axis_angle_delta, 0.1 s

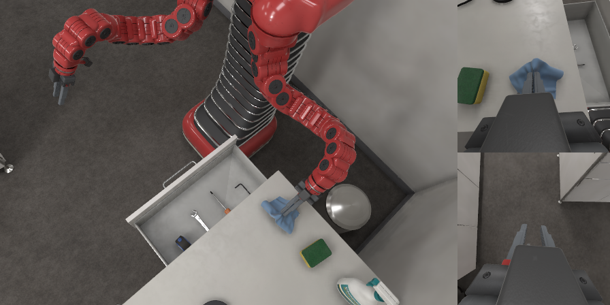R 727 -222 297, 50 -4 -87, -8 -100 0, 29. L 365 601 238, 67 1 -74, 1 -100 0, 3. Camera 739 561 1395, -29 -21 -93, -75 66 9

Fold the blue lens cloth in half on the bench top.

right position: 0.0 0.0 0.0
left position: 0.0 0.0 3.4; rotation: -0.63 -0.65 -0.41 0.2; gripper: 0.4
